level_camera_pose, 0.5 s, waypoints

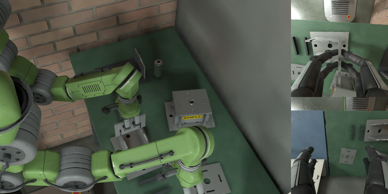R 120 981 413, 0 100 0, -39 0 92, 126, tips 18 -74 147, 18 74 147, -18 74 147, -18 -74 147. L -52 1073 690, -1 100 0, -39 0 92, 0, tips 19 8 145, 18 -8 145, -18 -7 146, -18 9 145. Base. Camera 1223, 1 80 60, 100 -1 0
R530745353500600500461500592126t500500500i500500500m500500500r500500500 L487768423499600500461500592000t500500500i500500500m500500500r500500500 B500500500

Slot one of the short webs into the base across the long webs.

L486777422500600500461500592000t500478489i500529482m500531481r500470482
